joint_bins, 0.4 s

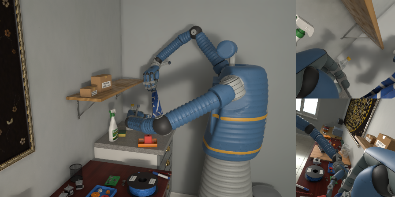R joints 147 9 -11 94 -127 70 73, 620 -231 1292, -15 27 -95, 35 91 20, 0, tips 26 66 199, 37 86 201, 7 82 200, -22 81 193. L joints 63 33 96 81 -21 -31 -14, 662 -90 1093, -47 -86 -21, -88 48 0, 57, tips 26 -33 198, 37 -116 199, 7 -116 199, -22 -117 193. Torso joints 409. Camera 128 1709 1637, 26 -94 -21, -96 -27 0

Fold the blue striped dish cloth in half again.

117 129 135 105 109 153 123 0 128 128 128 128 128 128 128 128 128 128 128 128 127 129 128 132 128 135 129 94 128 128 128 128 128 128 128 128 128 128 128 128 127
